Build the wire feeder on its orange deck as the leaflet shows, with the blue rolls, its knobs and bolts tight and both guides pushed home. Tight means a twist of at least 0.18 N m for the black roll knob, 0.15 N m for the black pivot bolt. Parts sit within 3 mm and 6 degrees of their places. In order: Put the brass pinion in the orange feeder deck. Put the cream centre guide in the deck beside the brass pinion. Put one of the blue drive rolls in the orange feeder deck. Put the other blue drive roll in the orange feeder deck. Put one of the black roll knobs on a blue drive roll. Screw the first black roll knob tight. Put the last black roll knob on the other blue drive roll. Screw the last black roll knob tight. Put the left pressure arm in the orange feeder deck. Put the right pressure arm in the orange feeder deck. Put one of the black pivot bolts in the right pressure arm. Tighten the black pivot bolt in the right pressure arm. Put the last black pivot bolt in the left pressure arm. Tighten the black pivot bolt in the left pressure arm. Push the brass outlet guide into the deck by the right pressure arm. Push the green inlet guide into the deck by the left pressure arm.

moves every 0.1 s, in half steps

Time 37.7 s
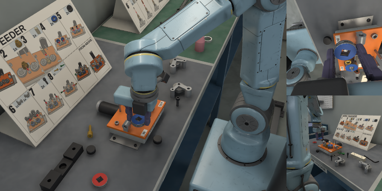C541 R500654399501600500405501532039e571573426

R500494558502458501500
R500500546500466500500
R500510530500478500500
R501514518500486500500
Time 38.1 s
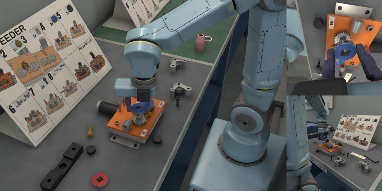C541 R500654409500600500400500507039e574573425

R501514507
R499512502
R500508500
R500506500
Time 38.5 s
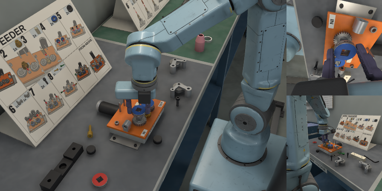C541 R500657410501600500400501504039e573573426

hold
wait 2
R500500500
R500502500
R500506500
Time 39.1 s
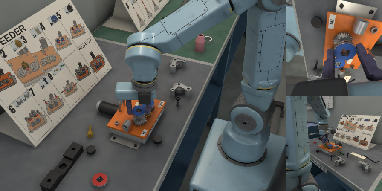C541 R500657410500600500400500504039e573573426

R500508500
R500510500
R500510500
R500510500
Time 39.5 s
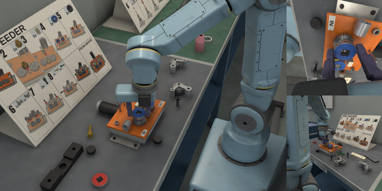C541 R500659410500600500400500504039e572573427

R500508500
R500508500
R500508500
R500508500
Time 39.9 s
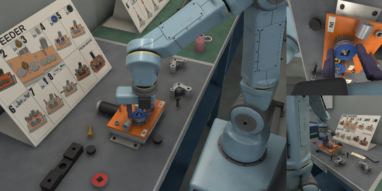C541 R500661410500600500400500504039e571573428

R500510500
R500508500
R500504500
hold
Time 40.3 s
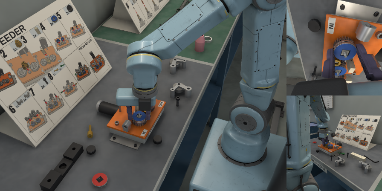C541 R500663410500600500400500504039e570573428

hold
R500500500
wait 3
R500500500500500500514
R500500500500500500504
hold
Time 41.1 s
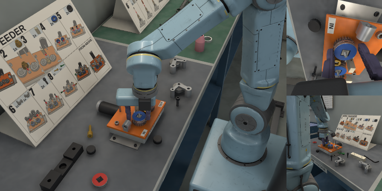C541 R500663410500600500400500504043e570573428

hold
R500496500
R502488501
R503474499500502500500
R503462497500506500500
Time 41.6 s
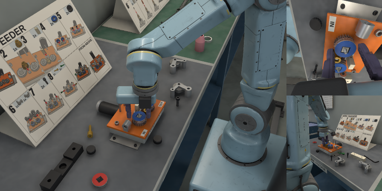C541 R501660410500600500400500505043e572573427

R502458494500516500500
R506470490500534500500
R509484484500554500491
R512492477500574500500
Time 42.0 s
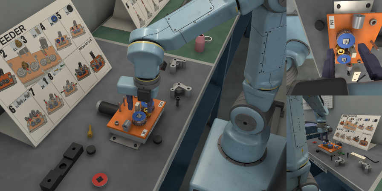C541 R502653408500600500404500529040e577573424

R513496473500586500500
R513502473500588500500
R513506473500588500500
R513514473500584500500
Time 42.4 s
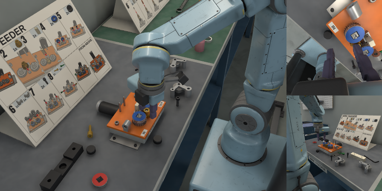C541 R505653402500600500442500582034e579573422

R513522475500578500500
R508528480500566500500
R507530483500556500500
R505526489498542499500
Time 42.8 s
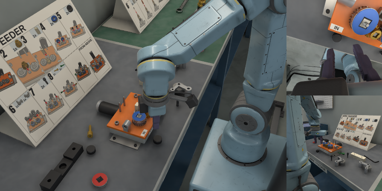C541 R507659398500600500490500599034e576573423

R505520493498528499500
R504514495500518500500
R502510494500512500500
R502506496500508500500
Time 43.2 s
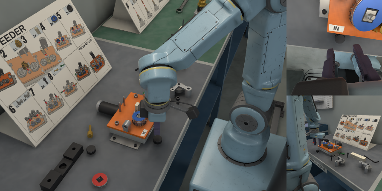C541 R508662396500600500506500600034e574573424

R501504498
R502502501500502500500
hold
R500500500
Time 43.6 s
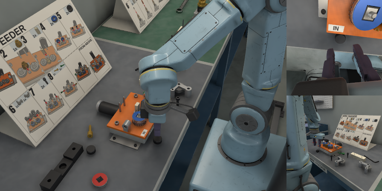C541 R508663396500600500508500600034e574573424

hold
hold
R500510500
R500524500
